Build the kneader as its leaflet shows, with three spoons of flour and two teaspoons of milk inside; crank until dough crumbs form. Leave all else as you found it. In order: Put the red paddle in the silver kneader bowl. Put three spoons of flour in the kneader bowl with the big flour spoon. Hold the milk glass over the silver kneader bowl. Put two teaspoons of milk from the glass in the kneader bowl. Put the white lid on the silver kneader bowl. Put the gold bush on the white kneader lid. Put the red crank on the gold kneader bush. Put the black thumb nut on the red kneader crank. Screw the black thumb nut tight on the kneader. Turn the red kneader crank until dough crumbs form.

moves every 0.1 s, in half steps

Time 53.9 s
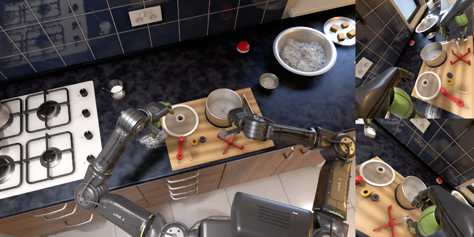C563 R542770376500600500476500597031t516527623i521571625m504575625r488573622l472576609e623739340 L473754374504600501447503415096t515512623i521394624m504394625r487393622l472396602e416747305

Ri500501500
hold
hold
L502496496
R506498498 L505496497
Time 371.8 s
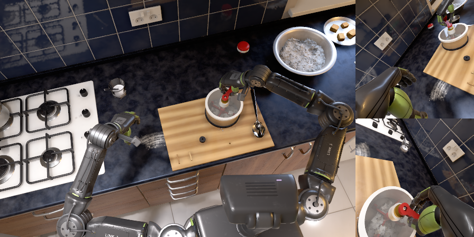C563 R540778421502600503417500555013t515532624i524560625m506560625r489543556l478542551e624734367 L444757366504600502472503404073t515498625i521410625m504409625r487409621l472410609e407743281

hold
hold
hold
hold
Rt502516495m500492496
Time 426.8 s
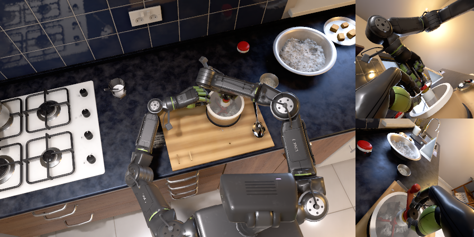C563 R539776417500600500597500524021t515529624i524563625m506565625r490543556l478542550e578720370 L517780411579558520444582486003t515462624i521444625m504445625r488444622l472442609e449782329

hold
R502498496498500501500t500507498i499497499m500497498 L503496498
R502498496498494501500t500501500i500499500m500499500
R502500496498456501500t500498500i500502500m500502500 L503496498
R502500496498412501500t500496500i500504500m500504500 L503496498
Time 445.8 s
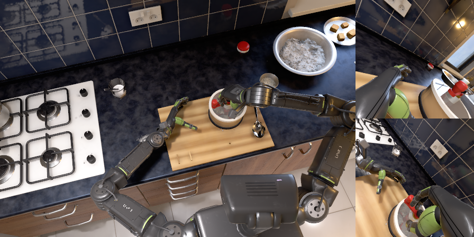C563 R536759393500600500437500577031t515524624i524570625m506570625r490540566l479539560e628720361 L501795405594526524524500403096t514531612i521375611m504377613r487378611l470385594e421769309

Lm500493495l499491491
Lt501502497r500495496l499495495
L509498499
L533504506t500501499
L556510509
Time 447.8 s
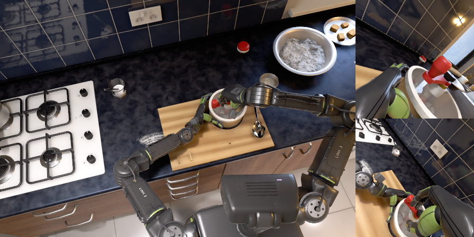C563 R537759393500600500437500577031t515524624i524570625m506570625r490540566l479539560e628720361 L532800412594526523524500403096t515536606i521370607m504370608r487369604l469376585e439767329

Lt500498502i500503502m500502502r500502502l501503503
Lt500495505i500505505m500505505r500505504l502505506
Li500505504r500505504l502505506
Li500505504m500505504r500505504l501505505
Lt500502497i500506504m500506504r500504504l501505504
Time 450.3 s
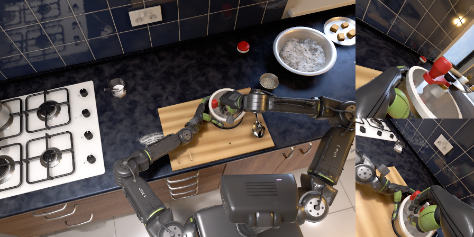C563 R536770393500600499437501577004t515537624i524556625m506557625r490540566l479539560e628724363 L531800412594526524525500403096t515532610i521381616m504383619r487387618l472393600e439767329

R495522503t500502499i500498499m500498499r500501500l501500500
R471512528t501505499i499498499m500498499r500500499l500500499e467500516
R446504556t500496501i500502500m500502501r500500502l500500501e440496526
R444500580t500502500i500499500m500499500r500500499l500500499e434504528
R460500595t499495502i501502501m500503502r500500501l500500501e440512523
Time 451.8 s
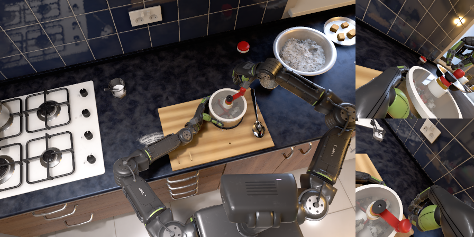C563 R555773428500600500437500577003t515538624i523556625m506556625r490540566l478539559e631731363 L531800412594526524525500403096t515532610i521381616m504383619r487387618l472392600e439767329

R543492403
R522494390
R495496390t500499500
R471498398e507486490 Lt501499501r500502501
R446498414
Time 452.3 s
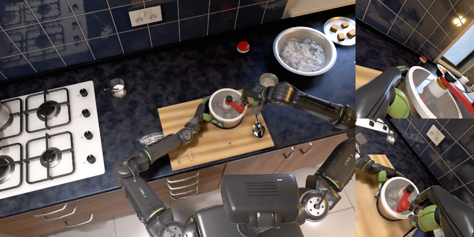C563 R558772400500600500437500577005t515537624i523557626m506556625r490540566l478539559e645732353 L531800412593526524525500403096t515532610i521381616m504383619r487387618l472392600e439767329

R427498432
R413500461t500501500
R409500489
R409500521i501501500 L503498498
R418498547e416488538
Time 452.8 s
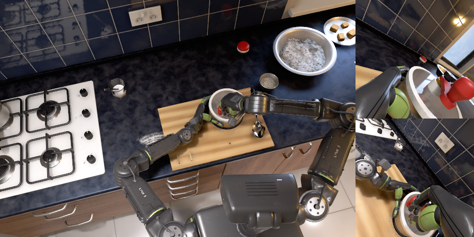C563 R535773394501600499437501578003t515537624i524556625m506556625r490540566l478539559e627727364 L531800412594526524525500403096t515532610i521382616m504383619r487387618l472392600e439767329

R432498571e423496530 Lt500498501
R451500589e436506524
R476502601m501502501
R500498603m501502501 Ll500499499
R527498596m500502501
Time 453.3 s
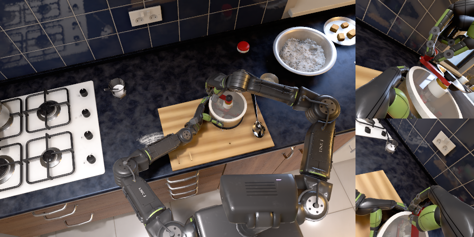C563 R525773419501600499437502577004t515538624i524556625m507556625r490540566l478539559e611728371 L531800412594526524525500403096t515532610i521382616m504383619r487387618l472392600e439767329

R551498584
R569500566
R583500544e540510491
R591500514t499500500m500499500e562504480
R593498485
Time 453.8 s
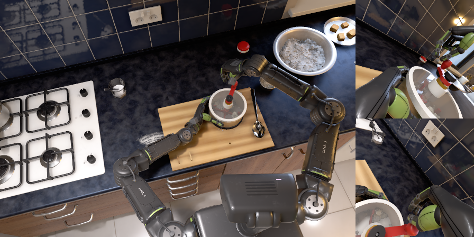C563 R544773434500600499437501577004t516538624i524556625m506557626r490540566l478539559e619732369 L531800412594526524525500403096t515532610i521382616m504383619r487387618l473394601e439767329

R585498454
R575498429
R555500409
R533500398t500498500e566502455
R505498393e544496466
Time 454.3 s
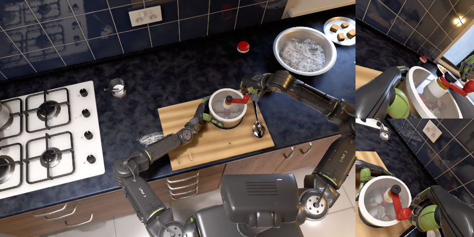C563 R561774414500600500437500577004t514538624i524556625m506556626r490540566l478539559e642734356 L531800412593526524525500403096t515532610i521382616m504383619r487387618l473394601e439767329

R480496394e519490482
R455496407t500500501i499499500
R435492423
R421494448t500501500
R413496474
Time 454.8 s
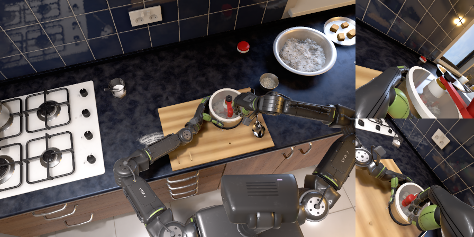C563 R548773392500600500437500577004t515537625i523556625m506556626r490540566l478539559e638730358 L532800412594526524525500403096t515532610i521382616m504383619r487387618l473393601e439767329

R409498504
R417498525e419482538
R450498519m500501500e449490522
R483496504e483498507
Rm500501500
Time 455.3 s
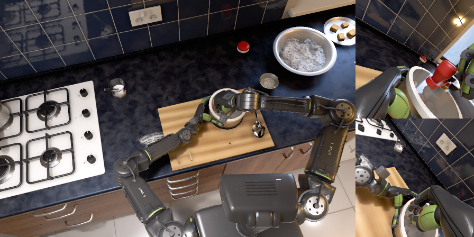C563 R531773396501600499437501577004t515537624i523556625m506556625r490540566l478539559e623727366 L531800412594526524524500403096t515532610i521382617m504383619r487387618l473393600e439767329

R503498498
hold
hold
R500498500
hold
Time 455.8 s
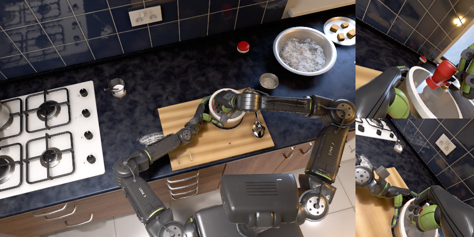C563 R531773396500600499437501577004t515537624i523556625m506556625r490540566l478539559e623727366 L531800412594526524525500403096t515532610i521382617m504383619r487387618l473393600e439767329

hold
hold
hold
hold
hold
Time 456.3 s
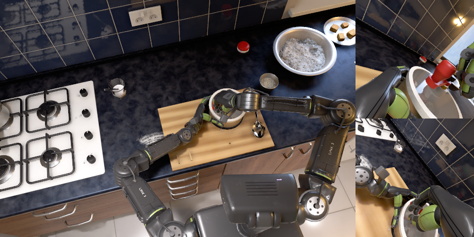C563 R531773396500600499437501577004t515537624i523556625m506556625r490540566l478539559e623727366 L531800412594526524525500403096t515532610i521382617m504383619r487387618l473393600e439767329

Rm500501500
hold
hold
hold
hold
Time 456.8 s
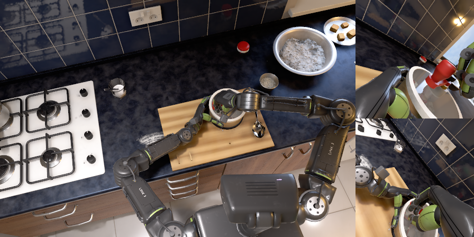C563 R531773396500600499437501577004t515537624i523556625m506556625r490540566l478539559e623727366 L531800412594526524525500403096t515532610i521382617m504383619r487387618l473392600e439767329

hold
hold
Li499503502m501503501
R488500518
R467502553501502502500
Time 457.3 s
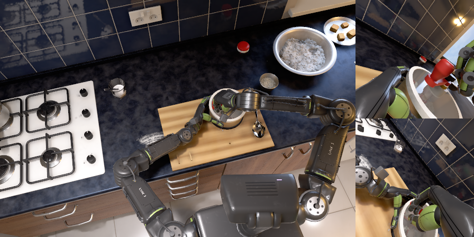C563 R530773397500600500437501577004t515537624i523556625m506556625r490540566l478539559e622727367 L531800412594526524525500403096t515532610i520381617m504383619r487387618l472392600e439767329

R463502586 Lm500503501r501502501
R475502602m500501501
R500498606e462508512 Ll499499499
R525498600
R550496587 Lr500502501
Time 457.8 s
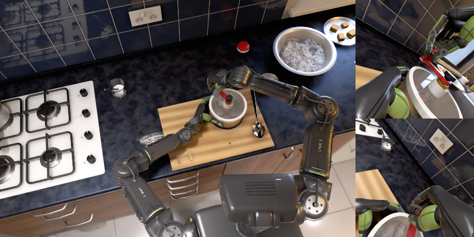C563 R527773424500600499437501578004t515537624i523556625m506556626r490540566l478539559e611730371 L531800412594526524525500403096t515532610i520382617m504384619r488388619l472393601e439767329

R569498569
R584498541
R592498515
R592498484e575506474
R585496454e582500463
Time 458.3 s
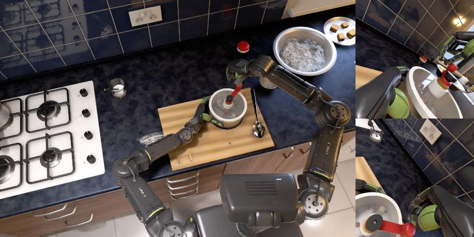C563 R549774433500600500437500578004t515538624i523556625m506557626r490540566l478539559e625734367 L531800412593526524525500403096t515532610i520382617m504384619r488388619l472394601e439767329

R572494429e583498455
R555496409
R532494396
R508496391
R482498395 Lt500497502i501503501
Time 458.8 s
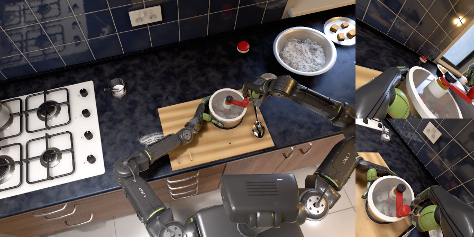C563 R561773408499600501437499578004t514538624i524557626m506557626r490540566l478539559e644735354 L531800412593526524525500403096t515532610i520382617m504384619r488388619l472394601e439767329

R456498404
R435498423e469480522
R421500448e444476538
R412502477e428480547
R410500508i501500500e416484548
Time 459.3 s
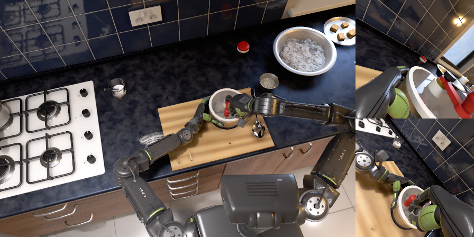C563 R543773392500600500437500578004t515537624i523556625m506557626r490540566l478539559e635730360 L531800412593526524525500403096t515531611i521382617m504384619r488388619l472394601e439767329

R415498536i501501500
R425500561
R442500581
R461500597m501501500
R486498604e454510515
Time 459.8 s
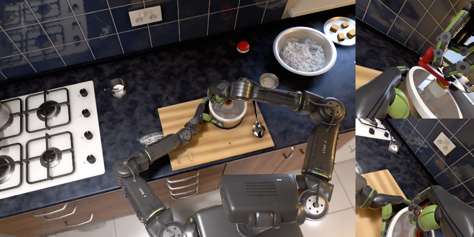C563 R525774411500600499437501578004t515537624i524556625m506556625r490540566l478539559e614731370 L531800412594526524525500403096t515531611i521382617m504384619r488388619l472394601e439767329

R513496604e470506509
R540496594m500501500
R560500577
R577500553
R589498528
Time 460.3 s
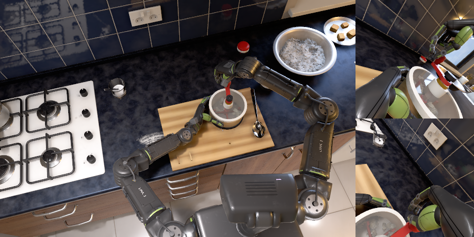C563 R537774434500600499437500578005t515537624i524557625m507557625r490540566l478539559e614734371 L531800412594526524525500403096t515531611i521382617m504384619r488388619l472394601e439767329

R590496499
R588496469e578500469 Lm500503501r499502500
R579496441
R564496417
R542496401
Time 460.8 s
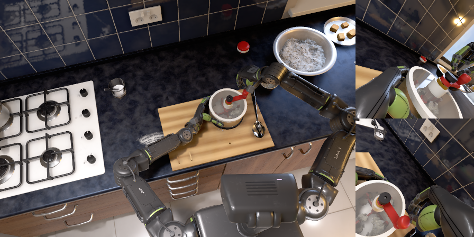C563 R558773423499600500437499578004t515538624i524557625m507557625r490540566l478539559e636735360 L531800412593526524525500403096t515531611i521382617m504384619r487388619l472393601e439767329

R518496391 Lt501498501r500501500
R491496391t501499500
R468500397e509490491
R448500414i499498500e485484510 Lr500499500
R431500434e458482530
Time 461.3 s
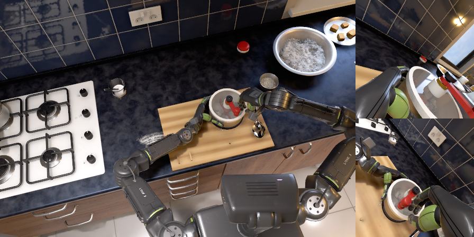C563 R554773396500600501438499578005t515537624i524557626m507557625r490540566l478539559e643734355 L531800412594526524525500403096t515532610i521382617m504384619r487387618l472393601e439767329

R416500462i499499500e435482544
R410498491e419482548 Lt500498502r501501500
R411496520
R418498547
R432498571i501501500
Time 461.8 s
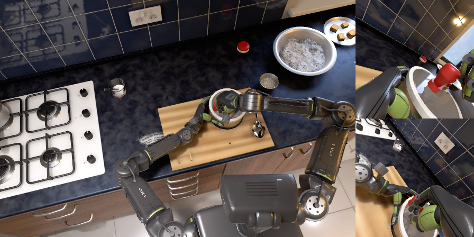C563 R531773398500600500438500578004t515537624i523556626m507556625r490540566l478539559e623730367 L531800412594526524524500403096t515531611i521382617m504384619r488387618l472393600e439767329

R454498590m500501501
R479496601e454506515 Lt500499500i501504502
R503496604e470506509 Ll500499499
R529494599
R552496590 Li500503502
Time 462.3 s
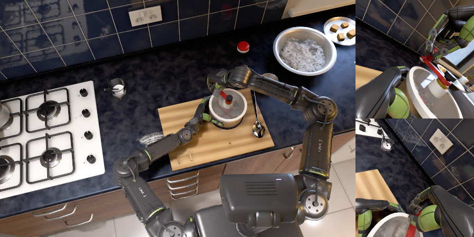C563 R527773425500600499437501578004t515537624i524557626m507556626r490540566l478539559e611732371 L531800412594526524525500403096t515532610i521382617m504384619r488387618l472394601e439767329

R567496570
R581500545
R569500524
R535500507t499501500
R507498500
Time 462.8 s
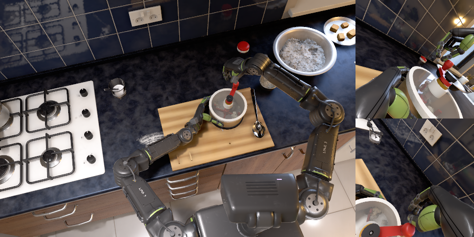C563 R544773436499600500437500578004t516538624i524557626m507557626r490540566l478539559e618736370 L531800412593526524525500403096t515532610i521382617m504384619r488387618l473395602e439767329

hold
Rt499499501
hold
Rt500499500
R501496494
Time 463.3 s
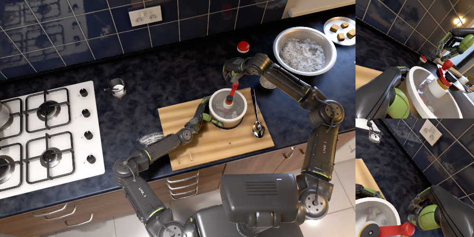C563 R543773436500600500437500578004t515538625i524557626m507557626r490540566l478539559e618736370 L531800412594526524525500403096t515532610i521382617m504384619r488387618l473395602e439767329

hold
hold
hold
hold
hold
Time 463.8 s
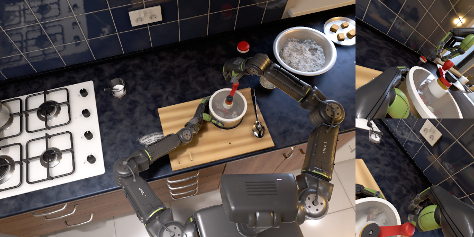C563 R543773436500600500437500578004t515538624i524557626m507557626r490540566l478539559e618735370 L531800412594526524525500403096t515532610i521382617m504384619r488387618l473395601e439767329

Rt500499500
hold
hold
hold
hold
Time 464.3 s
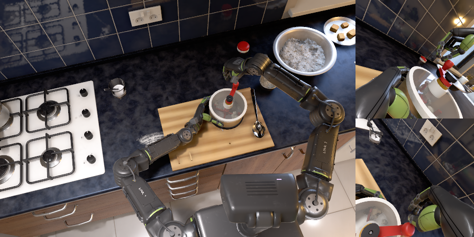C563 R543773436500600500437500578004t515538624i524557626m507557626r490540566l478539559e618735370 L531800412594526524525500403096t515532610i521382617m504384619r488387618l473395601e439767329

hold
Rt500498501
hold
hold
R527498483
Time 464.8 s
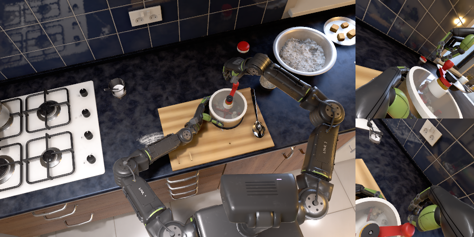C563 R543773436500600500437500578005t515537625i524557626m507557626r490540566l478539559e618735370 L531800412594526524525500403096t515532610i521382617m504384619r488387618l473394601e439767329

R563500465e563498475 Lt501498501
R580498443 Lt501498502
R571496424t500499500 Lm499503501
R551498407
R528500394
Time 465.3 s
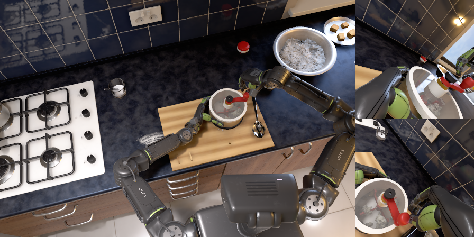C563 R560773419499600501437499578005t515537625i524557626m507557626r490540566l478539559e639736359 L531800412593526524525500403096t515531611i521382617m503384620r488387618l473394601e439767329

R501500391 Lm500503501
R476498394t501500500e517492486
R452498409e486482508
R434498425t500501500i499498500e464480526
R418498451i499498500
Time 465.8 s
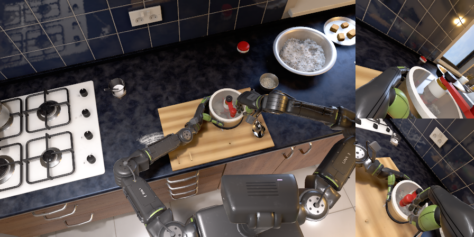C563 R551774393500600500438499578005t515537625i524556626m507557626r490540566l478539559e641734356 L531800412593526524525500403096t516530612i521382617m503384620r488387618l472394601e439767329

R410496481
R411498512i500500499
R416498538i500501500
R429498563
R446496583m500501500e436500524 Lt499500500
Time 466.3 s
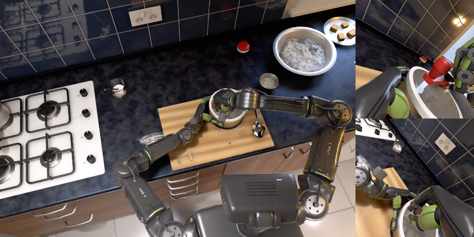C563 R529773400500600499437500578004t515537625i523556626m506556625r490540566l478539559e620732368 L531800412594526524525500403096t516530612i521382617m503384620r488387618l472394601e439767329

R469498598e448502517
R492498606e462508512 Lt500499501i500505502m501504502l499499499
R520498604503500500500m500501500 Lt500496503i500506503m501502501
R544498596
R565498577
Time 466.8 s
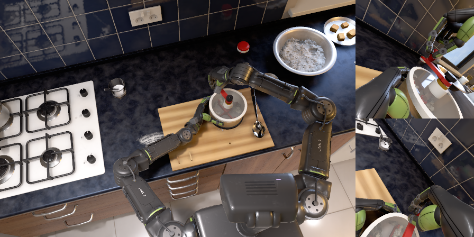C563 R529773428500600500437500578005t515537625i523556626m506557625r490540566l478539559e611734372 L531800412594526524525500403096t515528614i521383618m504385620r488387618l472395602e439767329

R579498552 Li500506502m500502500
R588498523 Lm500503501
R593498495e569502476 Lt500500499
R589496463e582502466
R579496436e586504458 Li500506503
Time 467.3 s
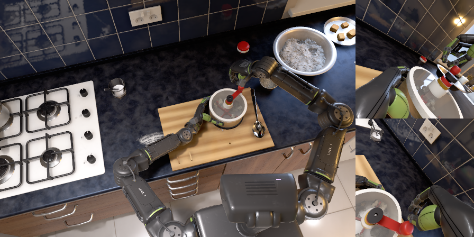C563 R552773431500600501437500578004t515538624i523556626m506557625r490540566l478539559e628736366 L531800412594526524525500403096t515527614i521383617m504384620r488387618l472396602e439767329

R559498414t499499500
R539502396
R512500390
R489502395
R462500406i501499499 Lt500503498i500509504m500505501
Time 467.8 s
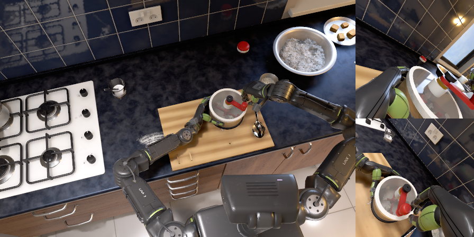C563 R560774404500600501437499578005t514537624i523557626m506557625r490540566l478539559e645737354 L531800412594526523524500403096t515525615i521381617m504383620r488387618l472396602e439767329

R443498418t501500500
R427496439e454478533
R414494463 Lt499504498
R409494494
R409498524
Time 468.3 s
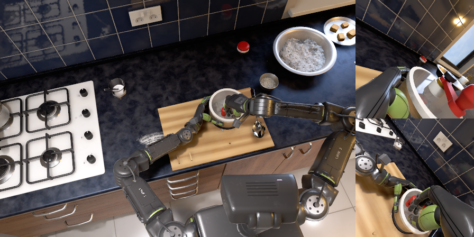C563 R539773392500600500437500578004t515537624i524556625m506557625r490540566l478539559e631733363 L531800412594526524525500403096t514529613i521384618m504385620r488387618l472395602e439767329

R420498550 Lt501497501i500505502m500502500
R436496568e427498528 Ll500497498
R460496588e442498519
R483496600 Lt500501500i500507503
R508498605 Lm500504502r500499500
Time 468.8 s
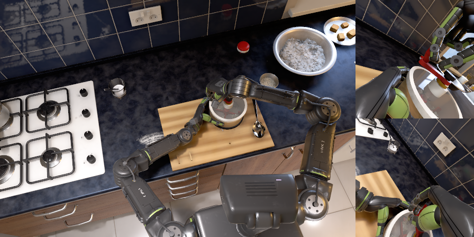C563 R524773413501600500437501578004t515537624i524556625m506556625r490540566l478539559e613733371 L531800412594526524524500403096t515525615i521382617m504384619r488387618l473394601e439767329

R533498602 Lt500503499
R557498587 Lt500501499r500501500
R574498565m500500501 Li500505502
R587498536 Lt500499500m501501500r500501500
R595500509e564504479 Lr500499500
